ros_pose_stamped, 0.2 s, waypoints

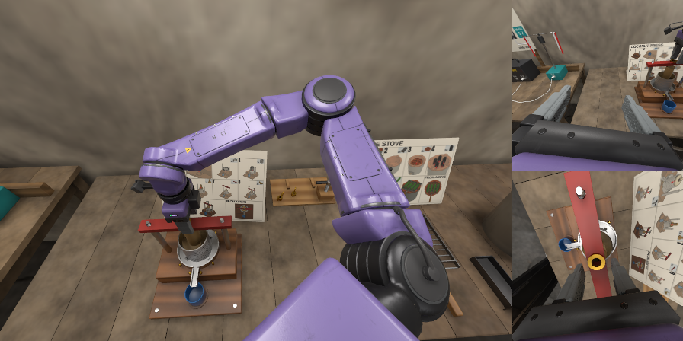R 442 -77 275, 0 1 -100, 81 -58 0, 48. L 346 429 396, 85 -42 -32, -51 -81 -29, 94. Base. Head -38 47. Camera 113 -49 775, 53 -42 -74, -62 -79 0
right_pose: {position: {x: 0.4423, y: -0.0771, z: 0.2750}, orientation: {x: -0.889, y: -0.457, z: -0.002, w: 0.002}}
right_gripper: {position: 0.0479}
left_pose: {position: {x: 0.3459, y: 0.4287, z: 0.3964}, orientation: {x: 0.751, y: -0.308, z: 0.583, w: 0.044}}
left_gripper: {position: 0.0940}
base: {forward: 0.0000, left: 0.0000, turn_left: 0.000}
head: {pan: -0.665, tilt: 0.827}

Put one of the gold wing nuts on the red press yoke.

right_pose: {position: {x: 0.4223, y: -0.0967, z: 0.3117}, orientation: {x: -0.916, y: -0.401, z: 0.000, w: 0.004}}
left_pose: {position: {x: 0.3456, y: 0.4284, z: 0.3968}, orientation: {x: 0.751, y: -0.308, z: 0.583, w: 0.044}}
base: {forward: -0.0001, left: 0.0000, turn_left: 0.000}
head: {pan: -0.663, tilt: 0.827}
